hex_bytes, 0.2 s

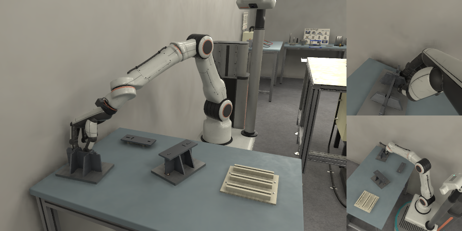R -350 498 877, -12 93 -33, -93 0 36, 0, tips 21 56 176, 34 77 178, 9 78 177, -14 61 80, -31 59 72. Base. Camera 547, -1 37 93, 100 2 0

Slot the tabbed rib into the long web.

7EF80081C800800800FFF800800800800800800800800800800800800800800800800800800
